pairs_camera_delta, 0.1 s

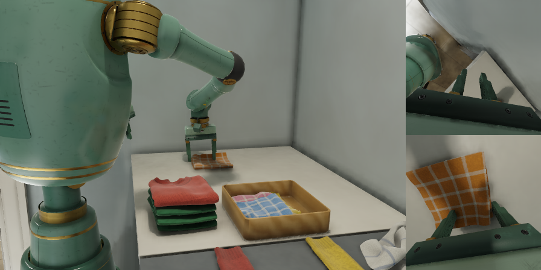R -4 83 1373, 5 97 24, -99 8 -11, 81. L -290 12 1360, 13 86 49, 69 -43 58, 30. Base. Camera 1222, 1 -97 -24

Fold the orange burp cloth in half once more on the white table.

R: position x=-2 y=+1 z=+0 rotation rx=+0.0 ry=+0.1 rz=-0.1 grip=-3 | L: position x=+0 y=+0 z=+0
